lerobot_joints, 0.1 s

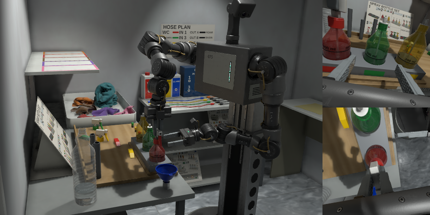R joints 105 -9 -116 78 -64 21 105, 527 37 188, 0 1 -100, -96 28 0, 14. L joints -8 6 -59 114 37 -17 -12, 409 -36 98, 90 -41 -14, -42 -91 0, 88. Torso joints 803. Base. Camera 1287 1106 695, -56 -77 -29, -81 58 2
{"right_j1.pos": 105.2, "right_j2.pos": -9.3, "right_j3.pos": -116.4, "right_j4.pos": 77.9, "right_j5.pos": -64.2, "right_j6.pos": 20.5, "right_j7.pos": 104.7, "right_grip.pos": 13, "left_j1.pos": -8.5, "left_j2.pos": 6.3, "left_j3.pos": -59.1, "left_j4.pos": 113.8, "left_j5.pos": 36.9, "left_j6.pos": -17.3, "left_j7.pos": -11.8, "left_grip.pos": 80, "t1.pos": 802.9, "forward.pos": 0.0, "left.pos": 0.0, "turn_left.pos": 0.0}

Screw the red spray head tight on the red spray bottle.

{"right_j1.pos": 105.1, "right_j2.pos": -9.4, "right_j3.pos": -116.4, "right_j4.pos": 77.8, "right_j5.pos": -64.2, "right_j6.pos": 20.5, "right_j7.pos": 104.7, "right_grip.pos": 0, "left_j1.pos": -8.5, "left_j2.pos": 6.4, "left_j3.pos": -59.2, "left_j4.pos": 113.8, "left_j5.pos": 36.9, "left_j6.pos": -17.3, "left_j7.pos": -11.8, "left_grip.pos": 80, "t1.pos": 803.0, "forward.pos": -0.2, "left.pos": 0.0, "turn_left.pos": 0.0}
